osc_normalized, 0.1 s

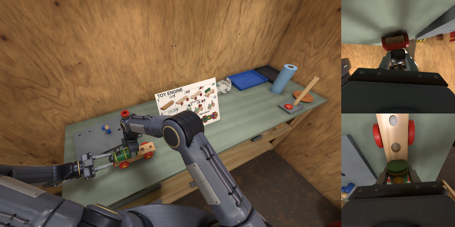R 417 250 71, -9 14 -99, -87 -49 1, 51. L 361 353 72, 54 -78 -32, 84 48 26, 40. Base. Camera 53 10 770, 69 6 -72, 9 -100 0

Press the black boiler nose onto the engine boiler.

[0.000, 0.000, 0.000, 0.000, 0.000, 0.000, 0.25, -0.010, 0.021, 0.001, 0.000, 0.000, 0.000, 0.44, 0.000, 0.000, 0.000]
